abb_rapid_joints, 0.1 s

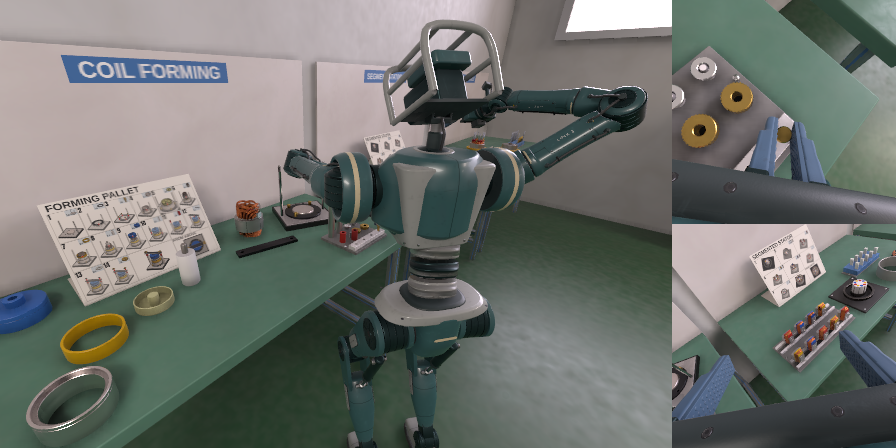R joints 33 137 -4 133 -79 35 48, 403 -321 444, 88 0 -47, 1 -100 0, 110. L joints 89 18 -111 126 -140 74 97, 381 -16 67, 53 -23 -82, -41 -91 0, 15. Torso joints 364. Base. Camera -675 419 599, 88 -21 -43, -23 -97 2
T_ROB_R: MoveAbsJ [33.3,137.1,-3.6,133.2,-78.6,34.9,48.4], vmax, fine, tool0;
T_ROB_R: g_MoveTo 110.0;
T_ROB_L: MoveAbsJ [89.4,18.1,-111.3,125.9,-140.4,74.1,96.8], vmax, fine, tool0;
T_ROB_L: g_MoveTo 14.5;
Set_torso [363.8];
Set_base [0.0,0.0,0.0];

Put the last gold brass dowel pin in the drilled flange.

T_ROB_R: MoveAbsJ [33.3,137.1,-3.5,133.2,-78.6,35.0,48.4], vmax, fine, tool0;
T_ROB_L: MoveAbsJ [92.0,18.8,-108.4,127.4,-136.0,75.4,95.6], vmax, fine, tool0;
T_ROB_L: g_MoveTo 0.3;
Set_base [-0.3,0.0,0.0];
